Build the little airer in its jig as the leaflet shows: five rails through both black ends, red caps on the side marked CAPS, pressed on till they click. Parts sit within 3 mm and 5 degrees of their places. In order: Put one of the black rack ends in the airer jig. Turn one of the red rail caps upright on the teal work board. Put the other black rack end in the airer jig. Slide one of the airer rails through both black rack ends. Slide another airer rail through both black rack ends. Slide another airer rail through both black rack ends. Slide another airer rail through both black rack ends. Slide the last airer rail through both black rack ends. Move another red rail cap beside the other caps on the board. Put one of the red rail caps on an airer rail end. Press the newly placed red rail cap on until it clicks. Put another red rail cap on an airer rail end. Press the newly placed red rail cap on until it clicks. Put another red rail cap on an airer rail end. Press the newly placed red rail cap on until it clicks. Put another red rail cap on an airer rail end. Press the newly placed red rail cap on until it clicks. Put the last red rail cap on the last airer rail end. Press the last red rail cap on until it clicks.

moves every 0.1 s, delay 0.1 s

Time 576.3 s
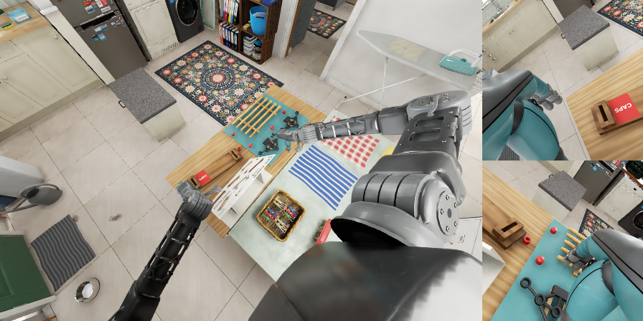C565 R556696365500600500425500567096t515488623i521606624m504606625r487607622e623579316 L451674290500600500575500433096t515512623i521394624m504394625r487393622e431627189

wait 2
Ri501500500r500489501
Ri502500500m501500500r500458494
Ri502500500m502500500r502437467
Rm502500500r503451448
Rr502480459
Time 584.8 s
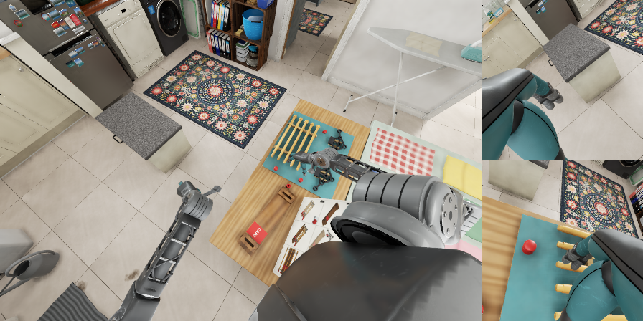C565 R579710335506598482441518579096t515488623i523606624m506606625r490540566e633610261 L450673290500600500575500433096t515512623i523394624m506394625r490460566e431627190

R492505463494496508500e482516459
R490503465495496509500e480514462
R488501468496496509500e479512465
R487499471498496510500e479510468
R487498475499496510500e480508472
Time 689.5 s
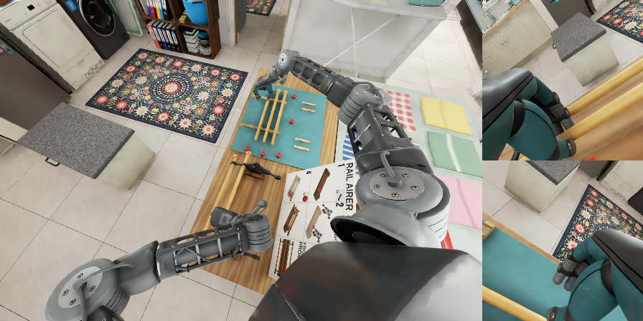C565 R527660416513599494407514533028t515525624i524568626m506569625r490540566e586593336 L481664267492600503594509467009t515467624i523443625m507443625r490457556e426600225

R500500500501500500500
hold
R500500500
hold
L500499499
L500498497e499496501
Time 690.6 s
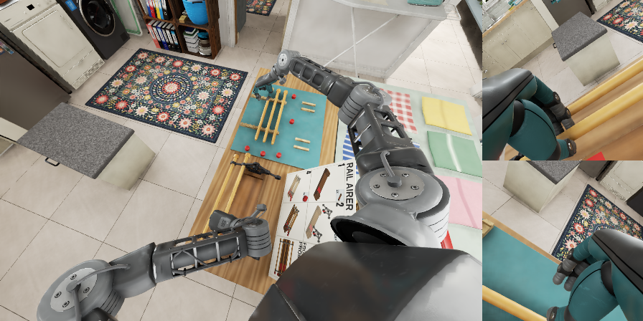C565 R527660416513599495407514533028t515525624i524568626m506569625r490540566e586593336 L480664264492600503594509467009t515467624i524443625m507443625r490457556e425598224

L500499497e500497501
L500498496e499497500
L499499494e498498499
hold
L499500498
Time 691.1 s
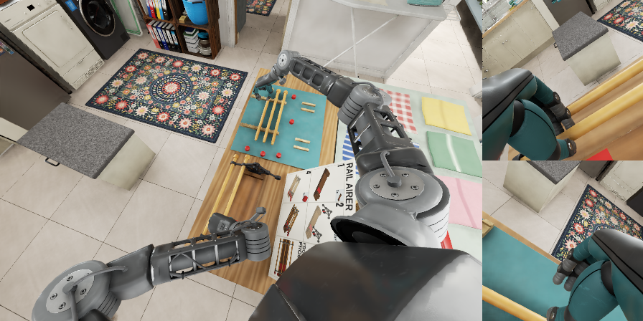C565 R527660416513599495407514533028t515525624i524568626m506569625r490540566e586593336 L479664262492600504594509467009t515467624i524443625m508443625r490457556e424597224

hold
hold
hold
Lt501488497i499504499m498508496
Lt500499500i500501500m500501500
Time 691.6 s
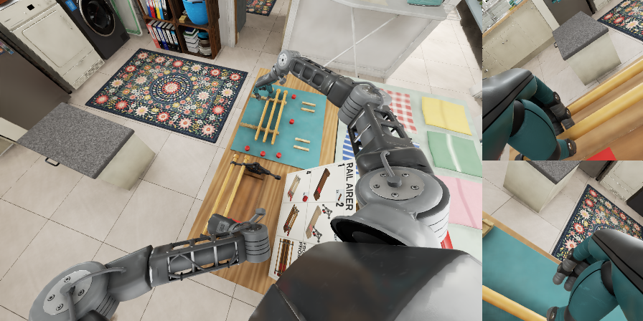C565 R527660416513599495407514533028t515525624i524568626m506569625r490540566e586593336 L479664261492600503594509467009t515467624i524443625m508443625r490457556e424597224

Lt500502500i500498500m501498500
Lt500504500i500496500m501496500
Lt500508500i501489500m500489500r500501502
Li500491500m499490500r500501505
Lt500502500m499494500r500501505
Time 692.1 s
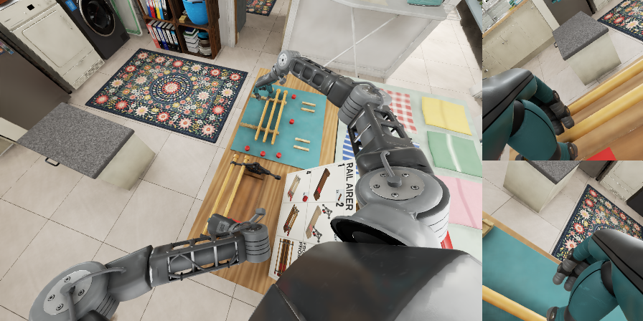C565 R527660416513599495407514533028t515525624i524568626m506569625r490540566e586593336 L479663261492600503594509467020t515473624i525437626m508437626r490457556e424597224

Lr500501505
L501495500i499500500r500501505e500494503
L501486499r500501504e500484507
R501500500501500503500 L503478506500500498500r500501503e497479507
R502500500502500507500 L506473518500501493500e497481504
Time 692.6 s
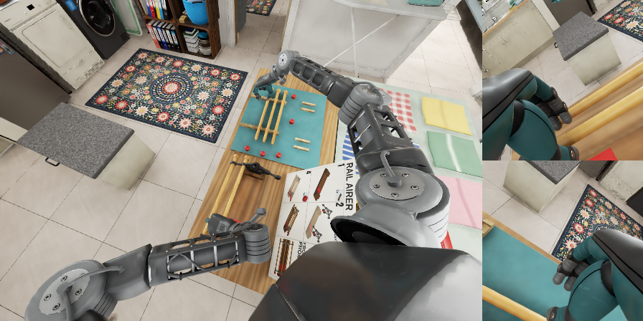C565 R527660416513599495407514533028t515525624i524568626m506569625r490540566e586593336 L479661261492600503594509467028t515475624i524432626m507431626r490459564e424594225

R503500499504500511500 L511474531500503487500
R503500498506500516500 L514478542500504482500
R504500499506500517500 L517485544501504479500
R504500500504501513500e514499494 L520493541501504477500
R502500500503501508500e508498498 L519499536502505476500
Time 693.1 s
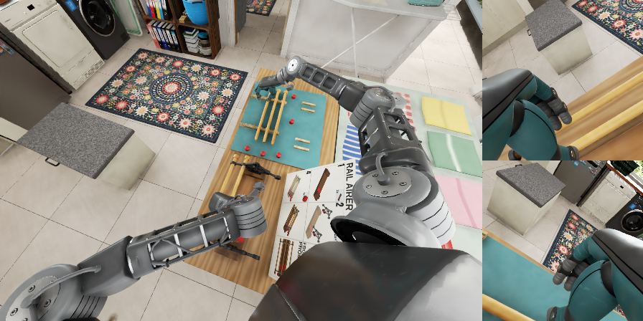C565 R528660416491600504406490533028t515525624i524568626m506569625r490540566e595593332 L487649278518598503591485462028t515475624i524432626m507431626r490460566e421589225

L518503533502505476500
L516505526501504480500e500514494
L512505519501502485500
L507503511501501491500
L503502504
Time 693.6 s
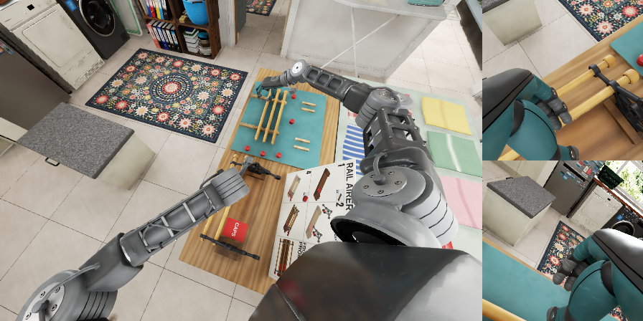C565 R528660416484598506408483534028t515525624i524568626m506569625r490540566e598592331 L498649294554584502576453455028t515475624i524432626m507431626r490460566e422596222

hold
L500500500
L500500500500500499500
hold
hold
